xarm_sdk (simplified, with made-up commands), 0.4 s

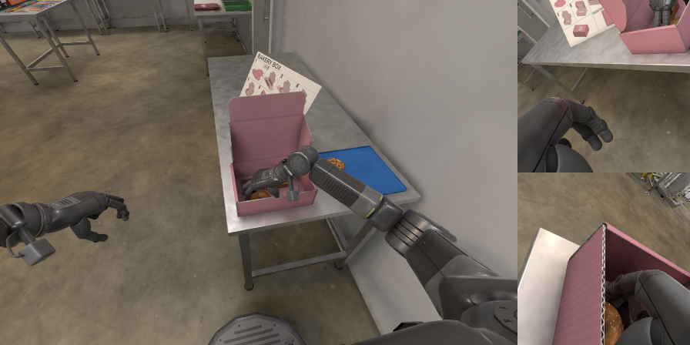R 484 -116 817, 5 0 -100, 36 93 2, 82, tips 15 -2 124, 24 95 125, 6 95 125, -10 40 66, -21 39 59. L 387 270 952, 7 -5 -100, -81 57 -8, 41, tips 15 -19 125, 24 -75 125, 6 -75 126, -10 -40 66, -21 -40 59. Base. Head -12 46. Camera 83 -16 1402, 66 -15 -74, -21 -98 1
right.set_servo_cartesian([484.0, -115.6, 817.3, 178.9, 2.8, 159.0])
right.set_gripper_position(722)
right.move_thumb(15.3, -1.6, 124.2)
right.move_index(23.9, 95.0, 125.3)
right.move_middle(6.4, 94.9, 125.5)
right.move_ring(-10.0, 40.1, 65.7)
right.move_little(-21.4, 38.9, 59.1)
left.set_servo_cartesian([387.0, 269.9, 951.8, -175.1, -0.2, -125.2])
left.set_gripper_position(364)
left.move_thumb(14.7, -19.1, 124.7)
left.move_index(23.8, -75.4, 125.4)
left.move_middle(5.9, -75.0, 125.6)
left.move_ring(-9.9, -40.3, 66.0)
left.move_little(-21.2, -39.6, 59.1)
base.move(0.0, 0.0, 0.0)
head.move(-12.0, 46.1)

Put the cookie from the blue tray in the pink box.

right.set_servo_cartesian([482.7, -119.6, 892.0, 179.0, 2.8, 159.0])
right.set_gripper_position(784)
right.move_thumb(15.3, -4.7, 124.2)
right.move_index(23.9, 99.0, 125.3)
right.move_middle(6.4, 98.9, 125.5)
right.move_ring(-10.1, 40.1, 66.0)
right.move_little(-21.3, 39.5, 58.4)
left.set_servo_cartesian([387.1, 269.9, 951.8, -175.1, -0.2, -125.2])
left.set_gripper_position(365)
left.move_thumb(14.8, -18.9, 124.7)
left.move_index(23.8, -75.5, 126.1)
left.move_little(-21.7, -39.5, 58.5)
base.move(-0.1, -0.1, 0.0)
